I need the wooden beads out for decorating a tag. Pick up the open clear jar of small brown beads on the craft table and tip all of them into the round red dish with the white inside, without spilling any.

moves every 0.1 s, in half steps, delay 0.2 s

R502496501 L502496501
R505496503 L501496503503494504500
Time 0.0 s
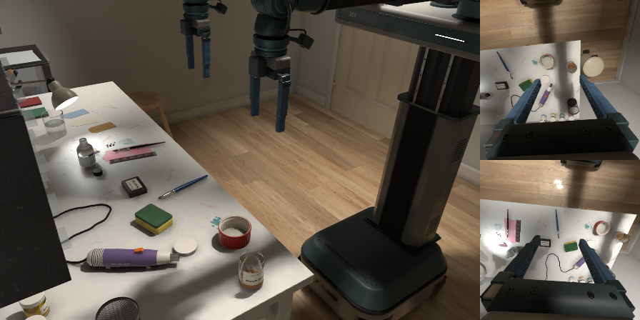C531 R474592518500600500553500415080e496529532 L517592439500600500553500415080e538529453

R513496506 L497496505506484512500
R519496511 L495492506511472519500
R524496514 L491488509517460524500
R527496517 L488484507522452528500
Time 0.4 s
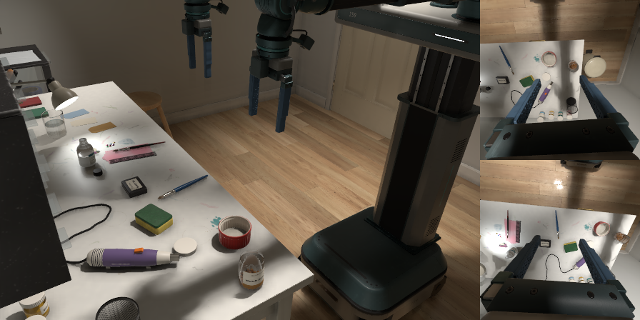C531 R476592520500600500553500415080e498529533 L516591440492600504563508423080e542529451

R531496519 L486476507526446530500
R534496521 L487470505529442532500
R534496521 L488462503532442531500
R534496521 L489458499535444530500
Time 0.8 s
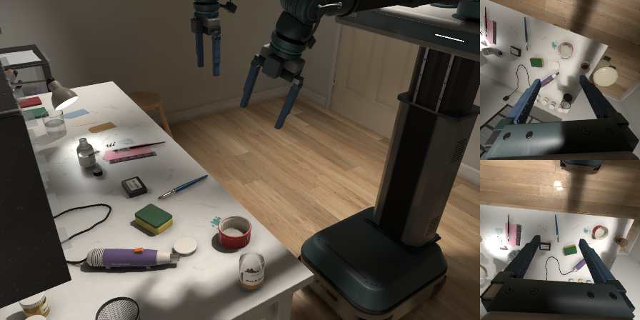C531 R482592524500600500553500415080e504529537 L512587441467593514583536458080e554529447

R533496520 L490452493537446529500
R533496518 L494448488540446528500
R535496519 L498444486541446526500
R534496521 L500442482543450525500
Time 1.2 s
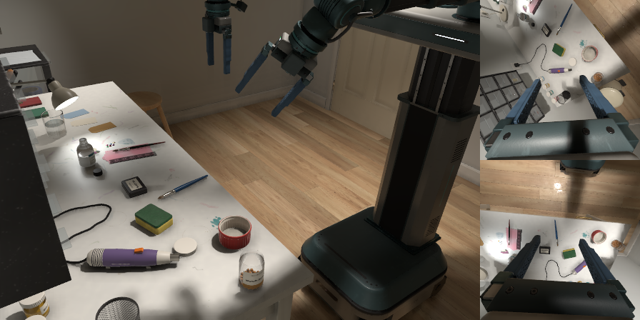C531 R489592528500600500553500415080e511529541 L510578439441578519580559508080e566529444

R532496522 L503438479545452526500
R533496520 L508436475545452526500
R533496518 L512434475547454527500
R531496519 L516434470550456526500
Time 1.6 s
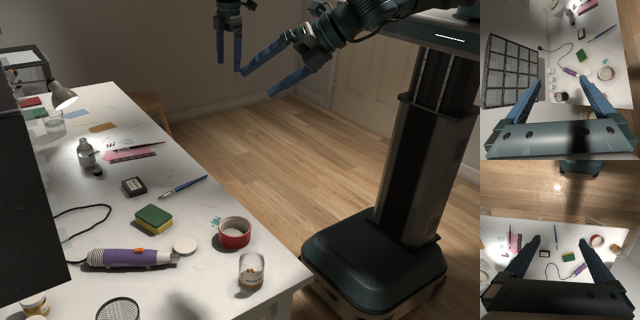C531 R496592532500600500553500415080e519529545 L510566435421559516556561556080e578529443

R531496519 L520434467552458527500
R531496519 L525434466552460527500
R529496518 L531436464552460527500
R527496517 L533440463549464528500
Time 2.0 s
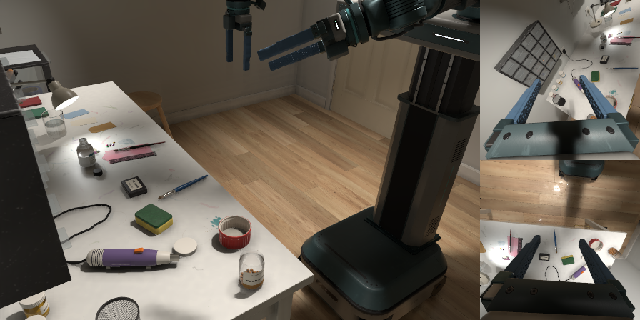C531 R503592536500600500553500415080e525529549 L515552427407537506522539589080e589529442

R524498516 L532444464545470526500
R521498512 L528454469536476522500
R517498510 L522466477527482517500
R512498508 L515478487517490510500
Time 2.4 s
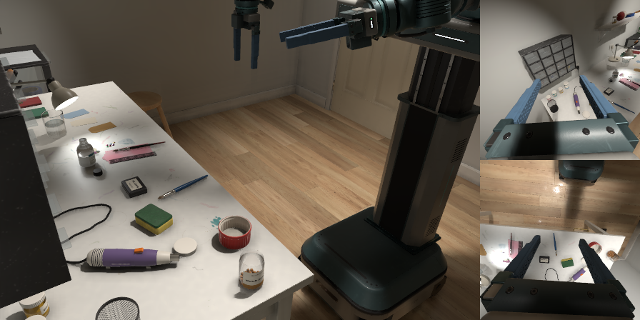C531 R508592539500600500553500415080e530529552 L521541419402520493495508600080e598529443

L506488496
L502494501
hold
hold
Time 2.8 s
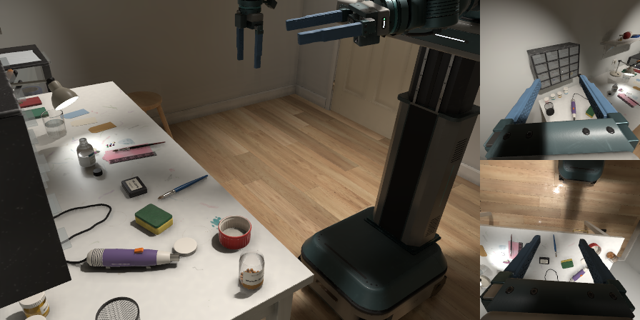C531 R509592540500600500553500415080e531529553 L523539417402516490490500599080e600529443

hold
hold
L503496504
hold
L503496504
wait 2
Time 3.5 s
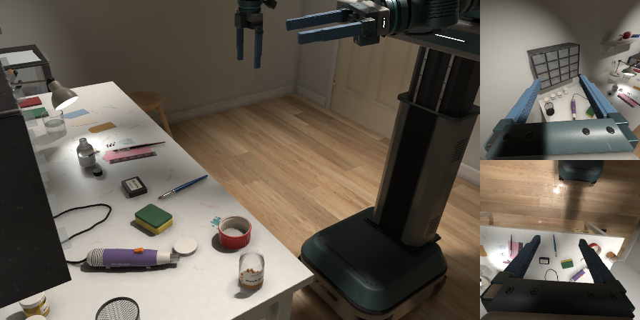C531 R509592540500600500553500415080e531529553 L523539418402516490490500600080e600529444

hold
R502500501 L502498501
R502506501e500508500 L502504501e500508500
R501514503e500516500 L503512504e499516502
R501520503e500522500 L503518504e501522503
R502526501e500528500 L502524501e500528500
R502532501e500534500 L502530501e500534500
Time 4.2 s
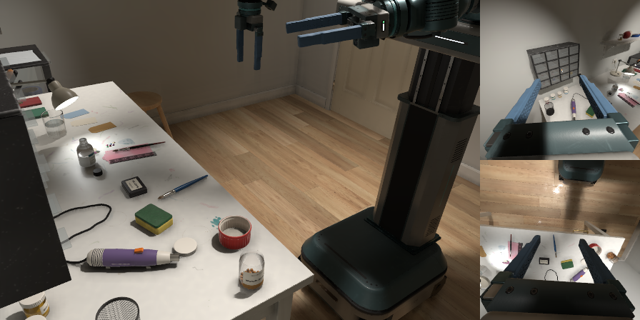C531 R509594540500600500553500415080e531532553 L523541418402516490490500600080e600532444

R502538501e500538500 L502536501e500538500
R501544503e500542500 L501542503e499542502
R501550503e500544500 L501548503e499544502
R502552501e500542500 L501550503e499542502
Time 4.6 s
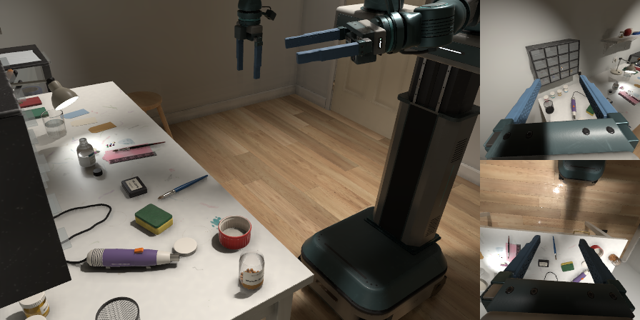C531 R509602540500600500553500415080e531540553 L523549417402516490490500600080e600540444

R502554501e500542500 L504550502e500542500
R502554501e500542500 L504546502e500542500
R501552503e500542500 L502542501e500542500
R501554503e500542500 L501544503e499542502
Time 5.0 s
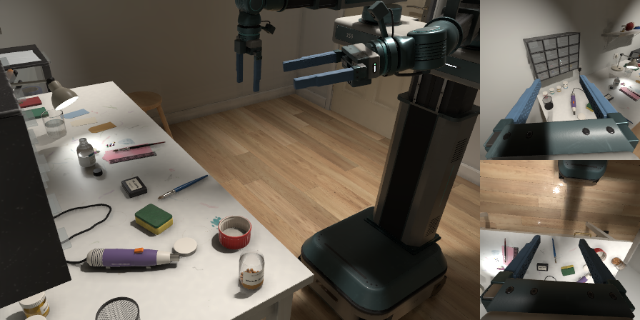C531 R509612540500600500553500415080e531550553 L523560418402517490490500600080e600550444

R502554501e500544500 L501544503e499544502
R502552501e500542500 L502544501e500542500
R502552501e500542500 L502544501e500542500
R501552503e500542500 L502544501e500542500
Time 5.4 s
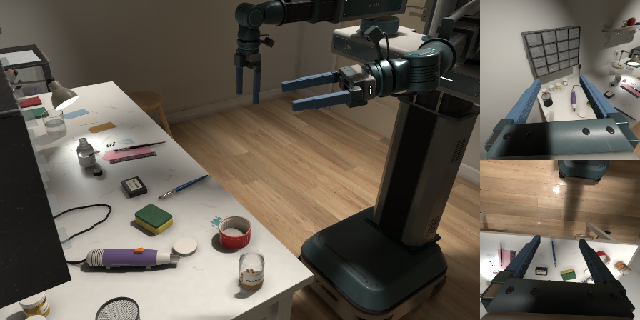C531 R509622540500600500553500415080e531560553 L523570418402517490490500600080e600560444

R501554503e500544500 L501544503e499544502
R502554501e500542500 L501544503e499542502
R502554501e500544500 L504546502e500544500
R502556501e500544500 L504546502e500544500
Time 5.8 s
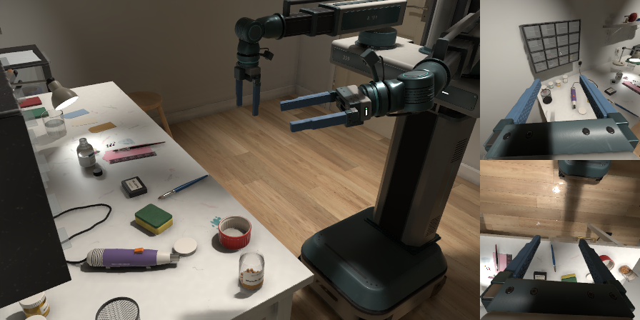C531 R509632540500600500553500415080e531570553 L523580418402517490490500600080e600570444

R502552501e500544500 L502542501e500544500
R502554501e500542500 L501542503e500542500
R501554503e500542500 L502544501e499542502
R501554503e500542500 L502546501e500542500
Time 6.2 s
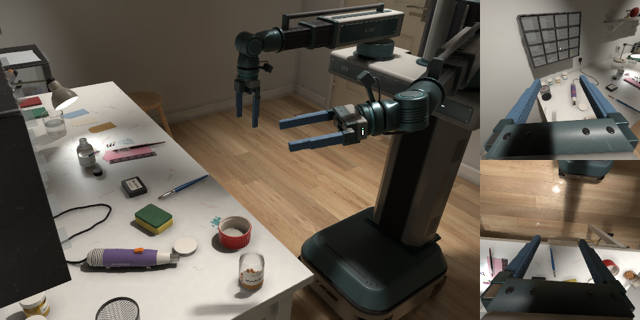C531 R509642540500600500553500415080e531580553 L523590418402517490490500600080e600580444

R502554501e500542500 L502546501e500542500
R502554501e500544500 L501546503500500504500e499544502
R502554501e500542500 L501544503e499542502
R501554503e500542500 L501544503e499542502
